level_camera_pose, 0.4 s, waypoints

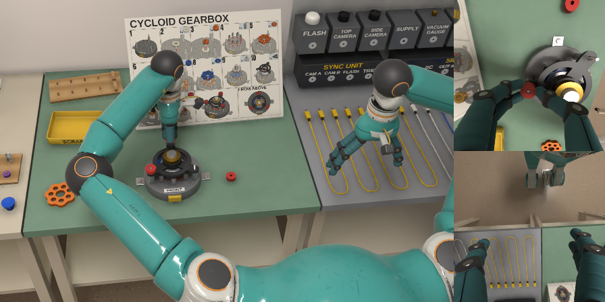R 332 875 815, 0 100 0, -99 0 -13, 126, tips 0 -75 146, 12 74 147, -12 74 147. L -106 993 992, -1 100 3, 11 3 -99, 16, tips 0 17 145, 12 -16 146, -12 -16 146. Base. Camera 1081, 3 72 69, 100 -4 0
R583719454500600500401500487126t500500500i500500500m500500500 L473748498499600503511503401016t500500500i500500500m500500500 B500500500

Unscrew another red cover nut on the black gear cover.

L474748498497600502586504448001t500484494i500512496m500511496
